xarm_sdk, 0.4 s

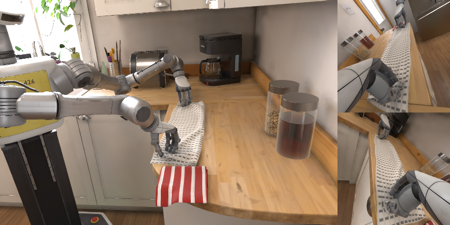R 491 368 18, 0 2 -100, -11 99 2, 21, tips 15 31 134, 24 68 135, 7 68 135, -11 68 131. L 164 745 18, 1 0 -100, -96 29 -1, 19, tips 15 -32 134, 25 -67 136, 7 -68 135, -11 -69 131. Camera 1133 -75 492, -74 55 -38, 62 78 -7
right.set_servo_cartesian([491.3, 368.3, 18.3, 178.8, 0.0, -173.9])
right.set_gripper_position(173)
right.move_thumb(15.3, 30.6, 134.1)
right.move_index(24.4, 67.6, 135.2)
right.move_middle(6.5, 68.0, 135.3)
right.move_ring(-11.3, 67.8, 131.3)
left.set_servo_cartesian([164.1, 744.7, 17.7, -179.2, 0.1, -107.0])
left.set_gripper_position(159)
left.move_thumb(15.5, -32.0, 134.2)
left.move_index(24.6, -67.4, 135.6)
left.move_middle(6.6, -67.7, 135.3)
left.move_ring(-11.1, -68.7, 131.1)

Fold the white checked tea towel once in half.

right.set_servo_cartesian([492.0, 362.8, 16.7, 178.9, 0.0, -173.9])
right.set_gripper_position(324)
right.move_thumb(13.6, 17.4, 133.7)
right.move_index(24.9, 73.3, 135.1)
right.move_middle(6.6, 73.6, 135.3)
right.move_ring(-11.4, 73.7, 131.3)
left.set_servo_cartesian([160.3, 746.0, 17.5, -179.2, 0.1, -107.0])
left.set_gripper_position(264)
left.move_thumb(14.3, -24.5, 134.2)
left.move_index(24.6, -73.4, 135.6)
left.move_middle(6.6, -73.6, 135.3)
left.move_ring(-11.1, -73.4, 131.1)
